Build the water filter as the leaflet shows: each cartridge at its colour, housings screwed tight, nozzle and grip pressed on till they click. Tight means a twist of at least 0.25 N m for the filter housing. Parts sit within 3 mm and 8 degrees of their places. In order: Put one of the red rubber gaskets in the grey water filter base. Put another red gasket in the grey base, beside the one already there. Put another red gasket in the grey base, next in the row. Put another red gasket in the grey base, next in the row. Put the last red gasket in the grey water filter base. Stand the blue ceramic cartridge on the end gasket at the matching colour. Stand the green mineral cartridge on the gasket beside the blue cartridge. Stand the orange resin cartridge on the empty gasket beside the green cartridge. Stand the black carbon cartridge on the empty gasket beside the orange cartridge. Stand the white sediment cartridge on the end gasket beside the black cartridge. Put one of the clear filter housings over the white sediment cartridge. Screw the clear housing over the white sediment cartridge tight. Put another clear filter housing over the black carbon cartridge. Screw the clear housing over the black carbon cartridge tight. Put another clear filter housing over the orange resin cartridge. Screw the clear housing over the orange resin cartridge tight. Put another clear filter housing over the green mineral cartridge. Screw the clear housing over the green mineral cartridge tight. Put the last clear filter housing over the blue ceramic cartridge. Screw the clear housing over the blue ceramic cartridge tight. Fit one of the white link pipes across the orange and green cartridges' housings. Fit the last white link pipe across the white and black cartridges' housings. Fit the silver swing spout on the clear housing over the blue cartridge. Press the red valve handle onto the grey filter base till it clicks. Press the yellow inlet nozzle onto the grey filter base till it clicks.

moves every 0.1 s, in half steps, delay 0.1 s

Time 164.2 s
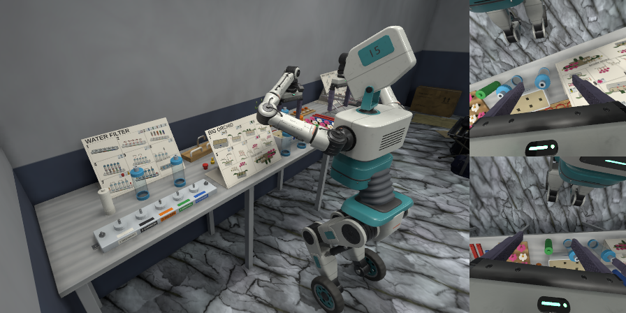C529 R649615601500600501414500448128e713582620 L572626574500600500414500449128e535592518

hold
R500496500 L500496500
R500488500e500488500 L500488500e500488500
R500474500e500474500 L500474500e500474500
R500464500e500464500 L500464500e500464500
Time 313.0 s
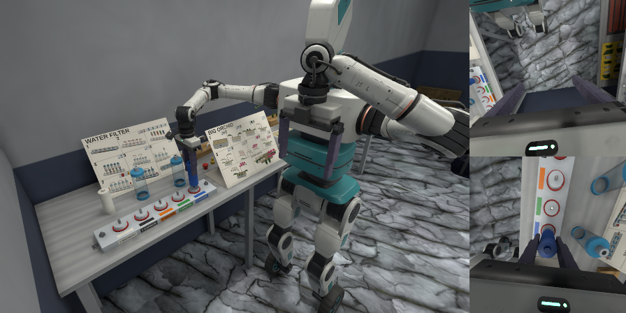C529 R449647483500600499433500574042e470574556 L545586391500600500566500425128e606552365

R501542510
hold
hold
hold
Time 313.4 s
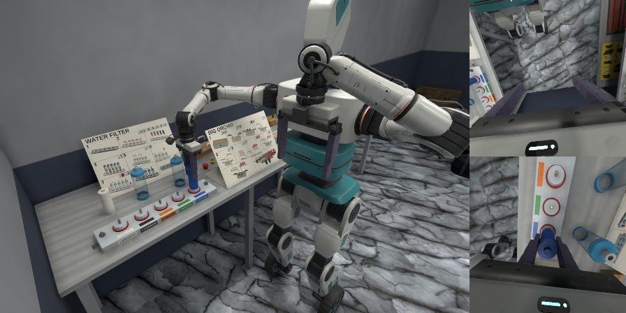C529 R449652484500600500433500574041e470575556 L544586391500600500566500425128e606552365

hold
hold
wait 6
R500500502
R500498502
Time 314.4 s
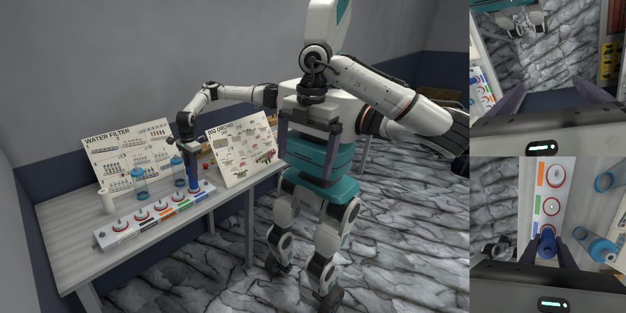C529 R449652484501600500433501574041e470575556 L544586391500600500566500425128e606552365

R500494500
R498492500
hold
hold
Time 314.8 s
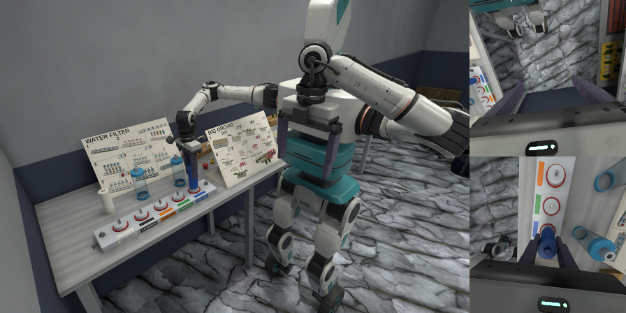C529 R449651484501600500433501574041e470575557 L544586391500600500566500425128e606552365

hold
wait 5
R500502500500500502490
R500504500
R500508500
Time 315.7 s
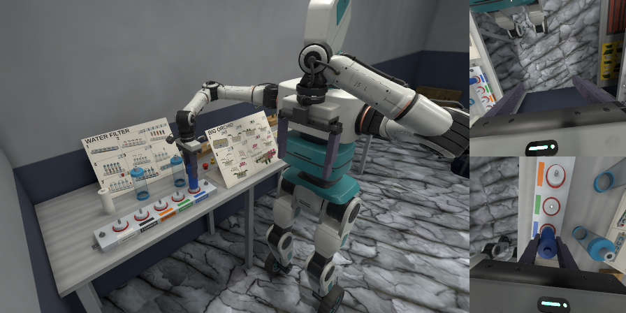C529 R449651484500600500433500574041e470575556 L544586391500600500566500425128e606552365

R500508500
R500506500
R500510500
R500512500
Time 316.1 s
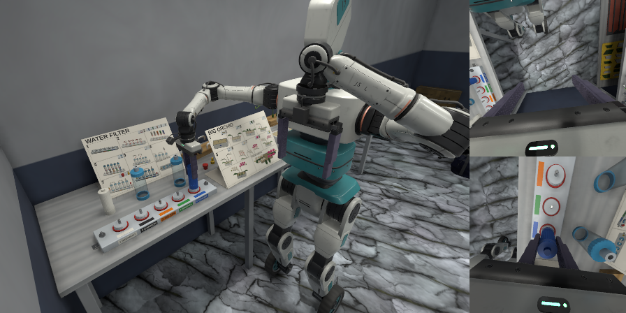C529 R449652484500600500433500574041e470575556 L544586391500600500566500425128e606552365

R500516502
hold
hold
hold
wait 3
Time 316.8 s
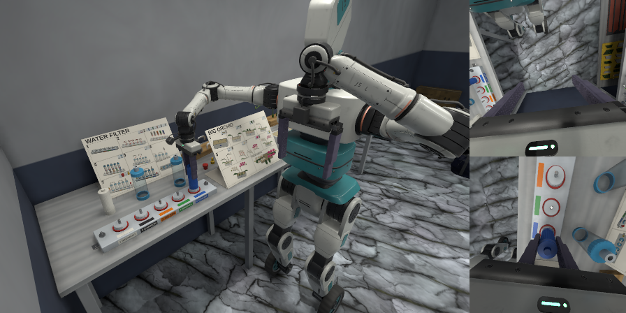C529 R448652484500600500433500574041e470575556 L544586391500600500566500425128e606552365

hold
R502512502
R502508502
R502504502
R502502502
R502498502
R502494502
hold
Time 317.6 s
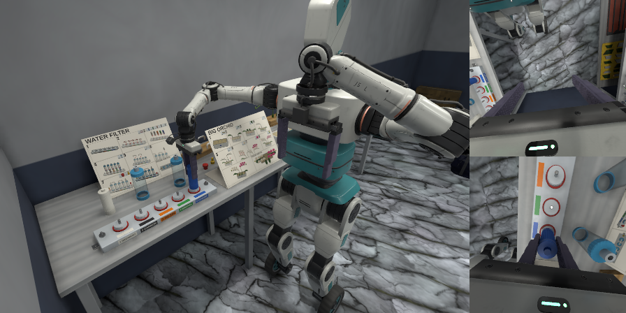C529 R448651484500600500433500574041e470575556 L544586391500600500566500425128e606552365

hold
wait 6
R500502502
R500504502
R500504502
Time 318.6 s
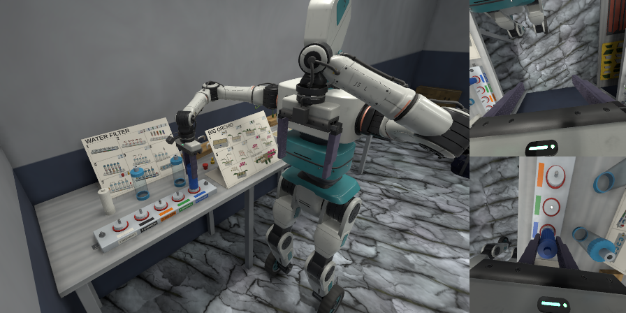C529 R449652484500600500433500574041e470575557 L544586391500600500566500425128e606552365

R500504502
hold
hold
R500502500502500500521
hold
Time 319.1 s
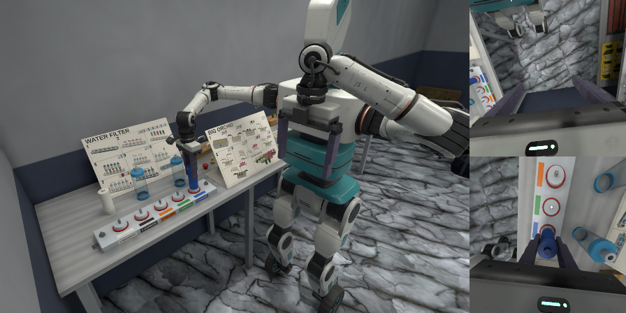C529 R448652484500600500433500574041e470575556 L544586391500600500566500425128e606552365

hold
hold
hold
R500500500
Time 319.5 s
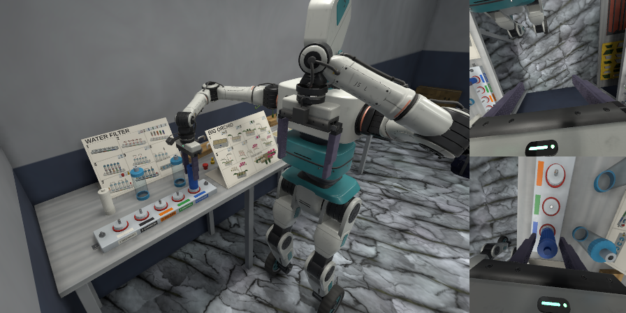C529 R449652484500600501433500574062e470575556 L544586391500600500566500425128e606552365

hold
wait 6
R500480500
R500458500e500484502
R500442498e502476502
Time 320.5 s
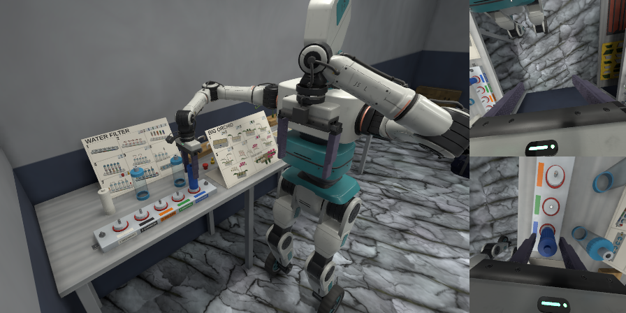C529 R448647484500600501433500574062e470574556 L544586391500600500566500425128e606551365

R500432498
R503422496
R509416491
R523432477
